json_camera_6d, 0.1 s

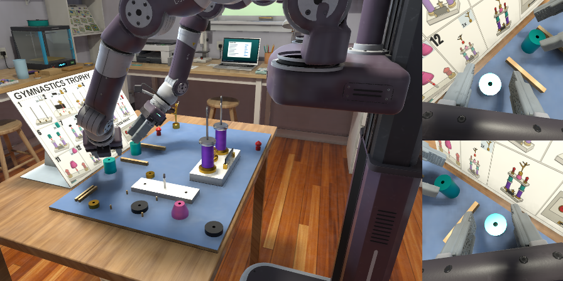R -258 -17 1020, -64 77 1, -43 -37 83, 54. L -308 33 908, -18 37 91, 97 -10 24, 54. Base. Camera 471, 0 -92 -40
{"right": {"position": [-0.258, -0.017, 1.020], "rotation": [-0.640, -0.523, -0.563, -0.427, -0.367, 0.826], "gripper": 0.054}, "left": {"position": [-0.308, 0.033, 0.908], "rotation": [-0.182, -0.922, 0.341, 0.966, -0.104, 0.236], "gripper": 0.054}, "base": [0.000, 0.000, 0.000]}

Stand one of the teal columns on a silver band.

{"right": {"position": [-0.258, -0.017, 1.020], "rotation": [-0.640, -0.523, -0.563, -0.428, -0.367, 0.826], "gripper": 0.054}, "left": {"position": [-0.308, 0.039, 0.910], "rotation": [-0.182, -0.922, 0.342, 0.966, -0.103, 0.236], "gripper": 0.054}, "base": [0.000, 0.000, 0.000]}
